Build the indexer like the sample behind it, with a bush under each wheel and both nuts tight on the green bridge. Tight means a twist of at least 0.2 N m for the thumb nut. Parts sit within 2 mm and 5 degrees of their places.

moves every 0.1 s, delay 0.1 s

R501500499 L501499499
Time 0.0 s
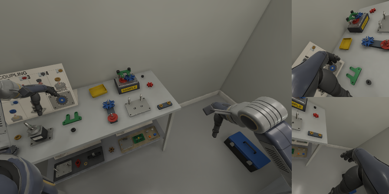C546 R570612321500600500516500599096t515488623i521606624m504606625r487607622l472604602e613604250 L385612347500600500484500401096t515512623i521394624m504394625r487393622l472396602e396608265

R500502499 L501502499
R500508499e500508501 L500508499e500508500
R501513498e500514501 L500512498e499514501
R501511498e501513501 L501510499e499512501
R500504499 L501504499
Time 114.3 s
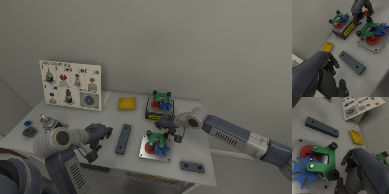C546 R525652331501600501417500556019t509523606i517571608m506543574r490540566l478540559e609592271 L454635308500600500452500413020t517478606i517429608m506456574r490460566l479461559e468632237

R507500465t515499501
R518500472t518500500e518497473
R519499501t506501499e510492490
R514500518t499501500
R519501526
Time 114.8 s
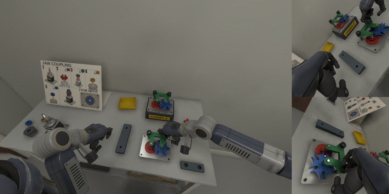C546 R529652322500600500417500556020t520522606i517571607m506543574r490540566l478540559e614592265 L454634309500600500452500412020t517478606i517429608m506456574r490460566l479461559e469632239

R517501530
R491502525t499500500i499494499
R472500514e482501527
R476498494i500499500
R484498480i500501500
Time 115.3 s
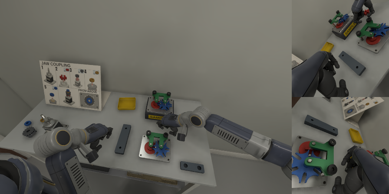C546 R526653333500600500417500556019t517522606i517571608m506543574r490540566l478540559e608591272 L454635309500600500451499413020t517478606i517429608m506456574r490460566l479461559e467632237

R481499475i500501500
R487499472
R507500467t512501499e514500478
R519500477t512503498e518496474
R518500502t504501499e510494490
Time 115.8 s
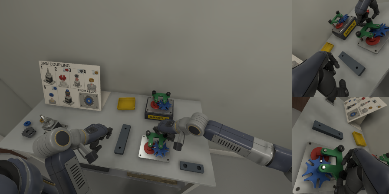C546 R524653322500600500417500556020t514522607i517572608m506543574r490540566l478540559e611592267 L454635308500600500452500413020t517478606i517429608m506456574r490460566l479461559e467632237

R514500518t501500500
R520500525
R517501529t499499501
R490503524i499494499
R471500513i500498500e481501527
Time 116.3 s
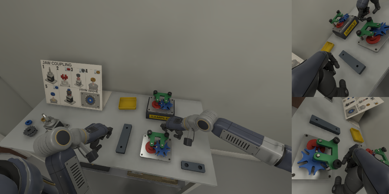C546 R533652330501600500417500556020t517523606i517573608m506543574r490540566l478540559e614589267 L455635309500600500451500413020t517478606i517429608m506456574r490460566l479461559e468632238

R476498493
R484498481i500501500
R481499476
R485499478
R502500486t514502499
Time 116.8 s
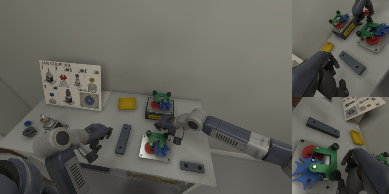C546 R524653329501600501417500556021t505521607i517572608m506543574r490540566l478540559e609591272 L454635308500600500452500413020t517478606i517429608m506456574r490460566l479461559e467632237

R511500495t516503498
R509500502e506495495
Rt500501500
Rt497500500
hold
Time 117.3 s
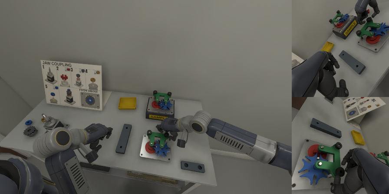C546 R527653327500600500417500556019t520523606i517572608m506543574r490540566l478540559e613590270 L454635309500600500452500413020t517478606i517429608m506456574r490460566l479461559e469632238

Rt498499500
R500499498
R500499498
hold
hold
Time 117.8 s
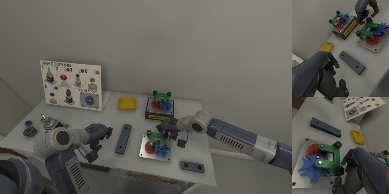C546 R527653327500600500417500556020t517522606i517572608m506543574r490540566l478540559e612590269 L454635309500600500452500413020t517478606i517429608m506456574r490460566l479461559e468632238

R503499485
R506499475
R507499489
R509500510i500495499
R516500521i500495499
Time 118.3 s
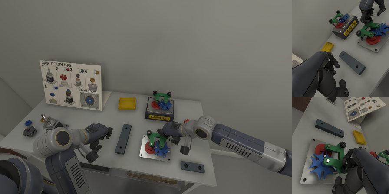C546 R529652321500600500417500556022t517522606i517576609m506543574r490540566l478540559e615590265 L454635309500600500452500413020t517478606i517429608m506456574r490460566l479461559e468632238

R520501525i499493498
R500502524e491496518
R474500520i500495499e481499530
R472498503i500501500
R482499485
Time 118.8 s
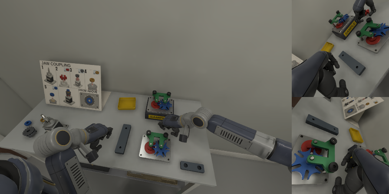C546 R527653333500600500417500556019t516522606i517569607m506543574r490540566l478540559e610588272 L454635309500600500451500413020t517478606i517429608m506456574r490460566l479461559e467632238

R484499477
R482500473t507500501
R498500469t513500501e509502486
R515501469t517502500e519497473
R522500494t506502499
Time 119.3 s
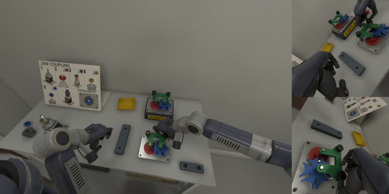C546 R523653323500600500417500556021t514521607i517571607m506543574r490540566l478540559e610590270 L454634308500600500452500413020t517478606i517429608m506456574r490460566l479461559e467632237

R515500513t500500499
R516501523t497500500
R521501528i498501501
R504502528e492496516
R476501521i500497500e480501529
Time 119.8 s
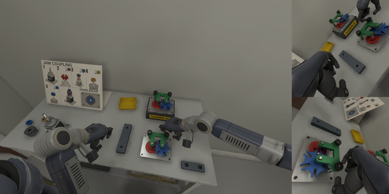C546 R533653329501600501417500556021t517522607i517574608m506543574r490540566l478540559e616587268 L455635309500600500451500413020t517478606i517429608m506456574r490460566l479461559e469632238

R472498502i500499500e486502519
R482498484e497503502
R484498477e500504498
R481499476t507500500e497505500
R495500484t512501499e503500496
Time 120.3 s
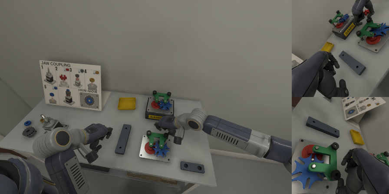C546 R524653330501600501417501556021t506521607i517571608m506543574r490540566l478540559e610588273 L454635308500600500452500413020t517478606i517429608m506456574r490460566l479461559e468632237

R510500494t515504498
R512500502t509504497
Rt501501500
Rt498500501
Rt497499501
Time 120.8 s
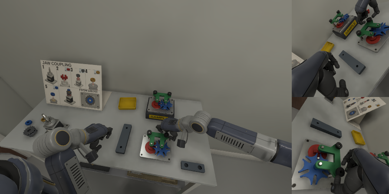C546 R527653327500600500417500556019t520523605i517571608m506543574r490540566l478540559e613587271 L454635309500600500452500413020t517478606i517429608m506456574r490460566l479461559e468632238

hold
R500499498
R500499499500500500500t500508500i501492500
Rt500512500i501488500
Ri501488500
